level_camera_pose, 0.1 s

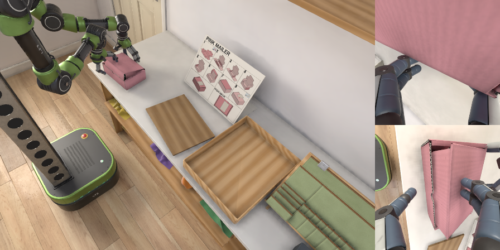R -410 992 1153, 23 91 35, 59 -42 69, 81, tips 0 -48 146, 12 50 146, -12 50 146. L -296 1047 1274, 38 87 -33, -66 50 56, 60, tips 0 39 145, 12 -38 146, -12 -38 147. Base. Camera 1089, 3 80 60, 100 -4 0
R398748538523591535559458569081t500500500i500500500m500500500 L426762568538587467434550556060t500500500i500500500m500500500 B500500500

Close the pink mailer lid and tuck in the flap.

R397751537523591535559458569081t500499500i500499500m500499500 L426762569538587468434550556060
